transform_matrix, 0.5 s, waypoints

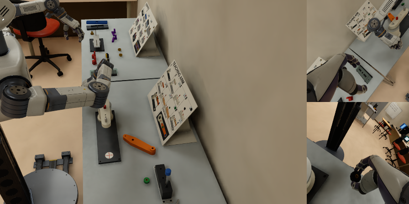R 415 137 63, 1 0 -100, -97 26 -1, 29, tips 15 24 124, 23 68 125, 6 68 125, -9 41 58, -21 41 53. L 421 410 305, 0 0 -100, -82 58 0, 65, tips 15 -7 125, 24 -87 126, 7 -87 126, -10 -41 66, -22 -39 60. Base. Camera 146 -1116 1119, 37 66 -65, 90 -44 6
right matrix: -0.259 -0.966 0.007 0.415 -0.966 0.259 -0.004 0.137 0.002 -0.008 -1.000 0.063; gripper: 0.029; thumb: 0.015 0.024 0.124; index: 0.023 0.068 0.125; middle: 0.006 0.068 0.125; ring: -0.009 0.041 0.058; little: -0.021 0.041 0.053
left matrix: -0.575 -0.818 -0.001 0.421 -0.818 0.575 -0.002 0.410 0.002 0.000 -1.000 0.305; gripper: 0.065; thumb: 0.015 -0.007 0.125; index: 0.024 -0.087 0.126; middle: 0.007 -0.087 0.126; ring: -0.010 -0.041 0.066; little: -0.022 -0.039 0.060
base: 0.000 0.000 0.000

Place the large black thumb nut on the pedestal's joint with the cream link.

right matrix: -0.073 -0.997 0.004 0.418 -0.997 0.073 0.001 0.131 -0.001 -0.004 -1.000 0.103; gripper: 0.014; thumb: 0.016 0.033 0.122; index: 0.023 0.062 0.124; middle: 0.006 0.063 0.124; ring: -0.010 0.042 0.057; little: -0.021 0.042 0.051
left middle: 0.007 -0.087 0.125; ring: -0.010 -0.041 0.065; little: -0.021 -0.039 0.059
